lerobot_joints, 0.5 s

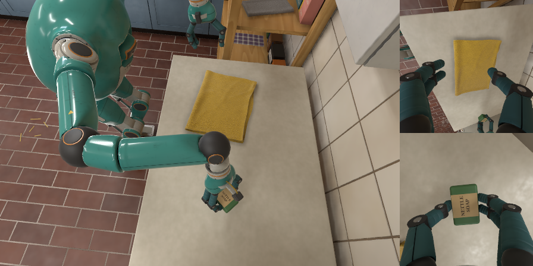R joints 87 94 -54 79 -99 83 -33, 573 -565 923, 23 -25 -94, -74 -68 0, 42, tips 0 -32 145, 12 26 146, -12 28 145. L joints 143 40 -81 94 -76 87 75, 478 -54 1040, 25 -5 -97, 95 -18 26, 80, tips 0 49 145, 12 -48 147, -12 -48 147. Torso joints 379. Camera 490 -718 1598, -1 47 -88, 99 9 4
{"right_j1.pos": 87.4, "right_j2.pos": 93.6, "right_j3.pos": -54.3, "right_j4.pos": 79.3, "right_j5.pos": -99.0, "right_j6.pos": 83.2, "right_j7.pos": -32.7, "right_grip.pos": 34, "right_thumb_x.pos": 0.0, "right_thumb_y.pos": -32.3, "right_thumb_z.pos": 144.6, "right_index_x.pos": 11.5, "right_index_y.pos": 26.3, "right_index_z.pos": 146.5, "right_middle_x.pos": -11.5, "right_middle_y.pos": 28.0, "right_middle_z.pos": 145.2, "left_j1.pos": 143.1, "left_j2.pos": 40.2, "left_j3.pos": -80.9, "left_j4.pos": 94.4, "left_j5.pos": -75.6, "left_j6.pos": 87.0, "left_j7.pos": 75.0, "left_grip.pos": 63, "left_thumb_x.pos": 0.0, "left_thumb_y.pos": 49.2, "left_thumb_z.pos": 145.3, "left_index_x.pos": 11.5, "left_index_y.pos": -47.8, "left_index_z.pos": 146.9, "left_middle_x.pos": -11.5, "left_middle_y.pos": -47.7, "left_middle_z.pos": 146.8, "t1.pos": 378.7}

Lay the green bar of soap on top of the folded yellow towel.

{"right_j1.pos": 91.5, "right_j2.pos": 92.4, "right_j3.pos": -53.7, "right_j4.pos": 96.4, "right_j5.pos": -98.6, "right_j6.pos": 86.7, "right_j7.pos": -27.4, "right_grip.pos": 22, "right_thumb_x.pos": 0.0, "right_thumb_y.pos": -11.8, "right_thumb_z.pos": 139.3, "right_index_x.pos": 11.5, "right_index_y.pos": 3.4, "right_index_z.pos": 139.3, "right_middle_x.pos": -11.5, "right_middle_y.pos": 18.4, "right_middle_z.pos": 143.1, "left_j1.pos": 143.0, "left_j2.pos": 40.2, "left_j3.pos": -80.9, "left_j4.pos": 94.5, "left_j5.pos": -75.6, "left_j6.pos": 86.9, "left_j7.pos": 75.1, "left_grip.pos": 64, "left_thumb_x.pos": 0.0, "left_thumb_y.pos": 49.8, "left_thumb_z.pos": 145.2, "left_index_x.pos": 11.5, "left_index_y.pos": -48.1, "left_index_z.pos": 146.9, "left_middle_x.pos": -11.5, "left_middle_y.pos": -48.3, "left_middle_z.pos": 147.1, "t1.pos": 378.9}
